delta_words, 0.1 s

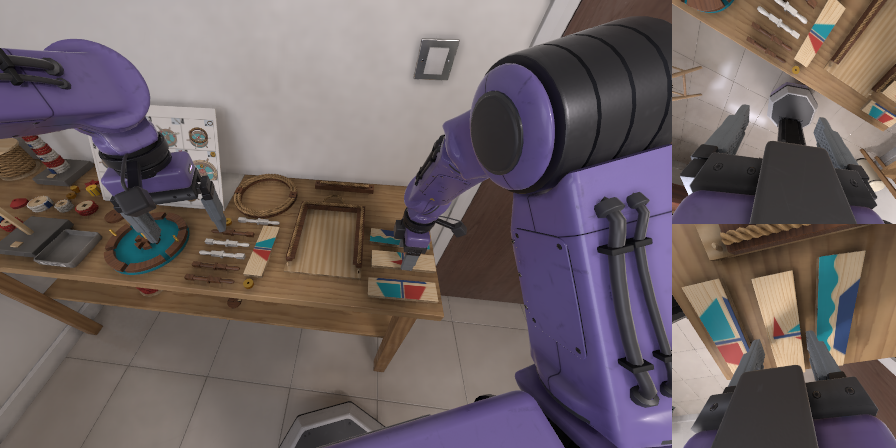R 184 552 381, 0 100 0, 11 0 99, 61. L -244 317 274, 0 100 0, 98 0 22, 94. Base. Camera 593, 0 75 66, 100 0 0

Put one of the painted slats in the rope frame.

R left 1 down 6 away 1 L right 0 B500500500
